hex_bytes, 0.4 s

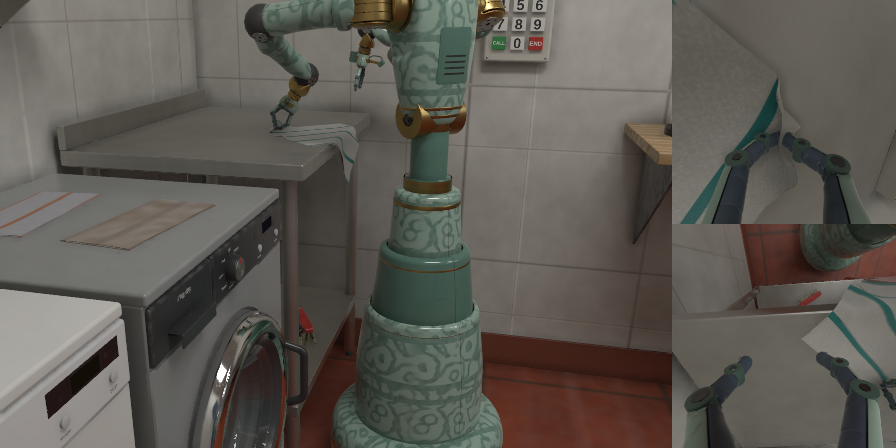R 68 216 2013, -16 99 3, -23 -1 -97, 50, tips 0 -31 96, 0 30 97. L -167 310 1842, -51 85 14, -78 -53 32, 0, tips 0 2 93, 0 -3 96. Camera 1226, 0 31 95, 100 -1 0

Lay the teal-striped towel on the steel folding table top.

7FA8058008008008006678008008008008008008EDA8D9A288C7E571FFFF800800800800800800
